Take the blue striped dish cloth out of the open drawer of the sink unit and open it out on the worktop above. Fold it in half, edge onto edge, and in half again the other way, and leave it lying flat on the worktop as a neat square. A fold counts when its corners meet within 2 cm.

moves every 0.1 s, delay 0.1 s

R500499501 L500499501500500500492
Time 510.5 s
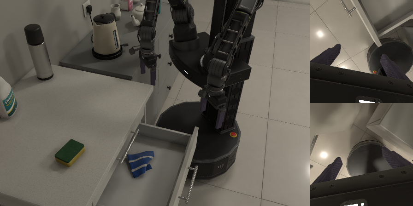C541 R487750586500600500455500589110e505630650 L557740499500600500455500589110e593625560

L495502498500497500500
L486507493500493501477
L475512486501489501500
L466516481501485501477
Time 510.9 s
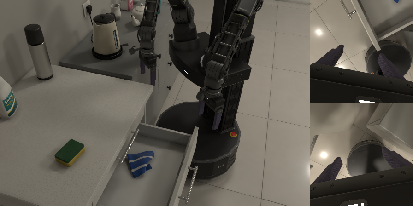C541 R487750586500600500455500589110e505630650 L553743496499600501448499586091e591626557

L462518479501483501500
L461519479500482502480
L461519478500481502500
L461518478500481502480
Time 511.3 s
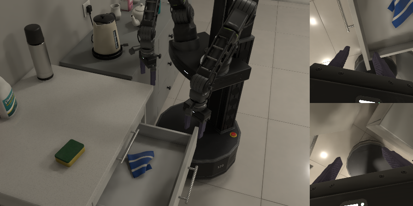C541 R487750586500600500455500589110e505630650 L534752485497600503425496566058e579635538

L461519478500482502500
L460519477500482502479
L460522479500482502500
L461526482500484502500
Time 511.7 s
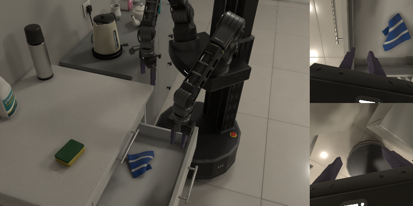C541 R487750586500600500455500589110e505630650 L517762475495600503410494543028e566647527

L463532489500488502500
L467539497500492501500
L472540503499496501500
L477538505
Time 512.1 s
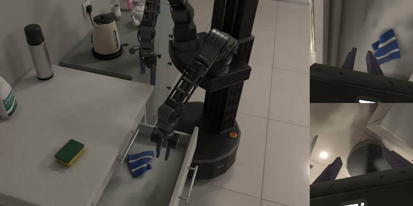C541 R487750586500600500455500589110e506630650 L504776472494600504405493531028e557658522

L481533506
R501500501 L485527506
L487521505
L488518505
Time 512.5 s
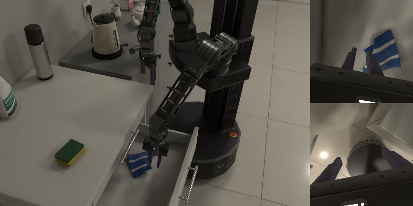C541 R487750586500600500455500589110e506630650 L495791474493600503405493531028e547671519

L492512504
L497504502
hold
hold
hold
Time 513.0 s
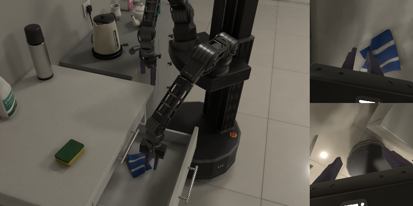C541 R487750586500600500455500589110e506630650 L493795475493600502405492531028e545673519

hold
hold
L501498502
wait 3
L500499501
L498501502
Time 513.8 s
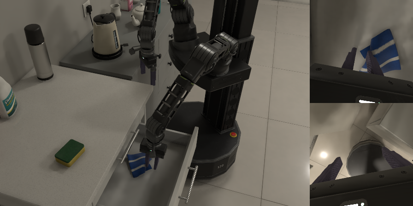C541 R487750586500600500455500589110e506630650 L493794475493600502405492531028e546673519

L497503502
L497504502
L498504502
L499504501
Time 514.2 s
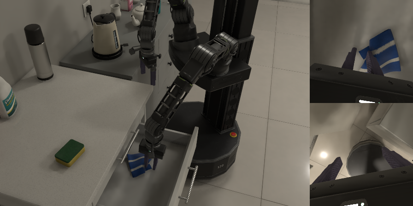C541 R487750586500600500455500589110e506630650 L491797476493600503405492531028e544675519

L500504501
L501504501
L501504501
L500504501
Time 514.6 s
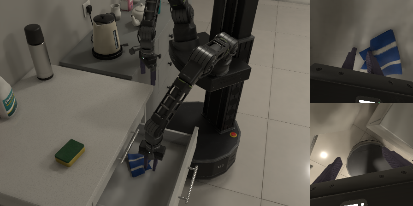C541 R487750586500600500455500589110e506630650 L491798476493600502405492531028e544676519

L500505501
L501499501
hold
hold
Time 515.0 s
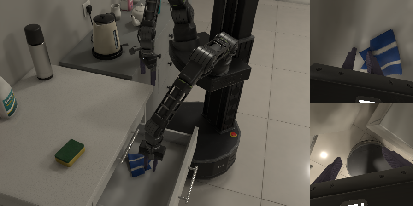C541 R487751586500600500455500589110e505630650 L492798476493600503405492531028e544676519

L500499501
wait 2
L500501501
L500503501500500500494
L501503501500499500500
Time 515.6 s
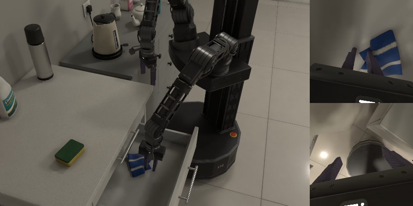C541 R487750586500600500455500589110e505630650 L491799476492600503405492531028e544676519

L501503501500499500489
hold
L501503502500500500484
hold
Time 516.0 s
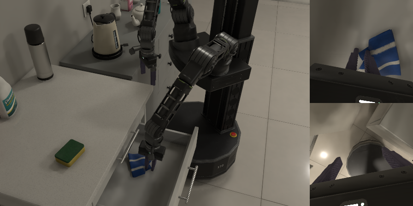C541 R487751586500600500455500589110e505630650 L491798476492600503405491530012e544677519

L503503501499500499496
hold
L503503501500500499495
hold
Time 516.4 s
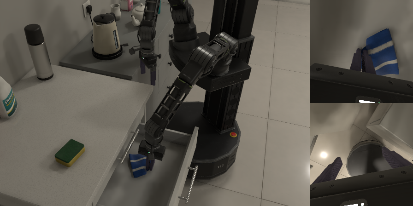C541 R487750586500600500455500589110e505630650 L491798476492600502405491530003e544676519

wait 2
L503501501
L504494500
L506485499
L510475498
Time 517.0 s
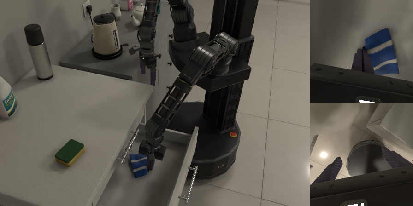C541 R487751586500600500455500589110e505630650 L492797476492600503405492530002e545674519

L514472497500499500500
L514476496
L511483497
L505491499
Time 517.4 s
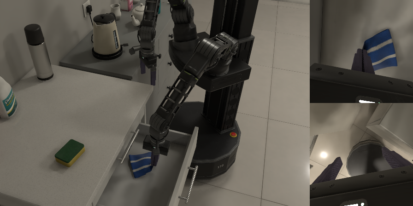C541 R487750586500600500455500589110e506630650 L497787474492600502405492529002e550666520

hold
hold
hold
hold
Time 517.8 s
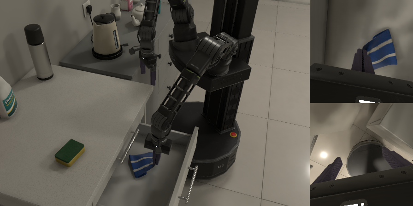C541 R487750586500600500455500589110e506630650 L498785474492600503405492529002e550666520

R501495501e500496499 L501495501e500496500
R500488501e500489499 L501488501e500489500
R500481501e499483499 L500480501e500483500
R500476501e500479501 L500475501e500479500
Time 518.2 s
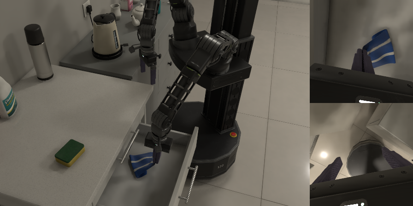C541 R487746586500600500455500589110e506625650 L498781474492600502405492529002e550661520

R501474501e501478502 L500473501e501477501
R501476501e500479501 L501476502e500479500
R500478501e499480500 L501478501e500480500
R500480501e499480499 L500479501e499481500
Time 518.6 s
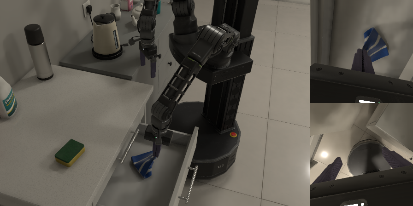C541 R487736586500600500455500589110e506618651 L498771474492600502405492529002e551653520

R501480501e500480499 L500479501e499481500
R501481502e500480499 L500479501e500481500
R500480502e499480499 L501479501e500481500
R500481501e499480498 L501480501e499481499
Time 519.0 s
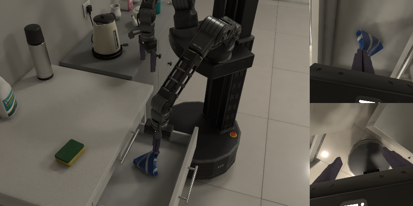C541 R487726586500600500455500589110e506607651 L498761474492600502405492529002e551642520

R500485501e498482496 L500485501e498484498
Re498490497 L500492501
R501498501
R501499501
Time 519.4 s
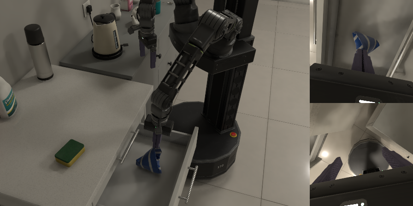C541 R487723586500600500455500589110e505602650 L498758474492600503405492529002e550638520

hold
hold
hold
R500496501500500500495 L500487500499502500500
R500492502500500500486 L499473499498503501500
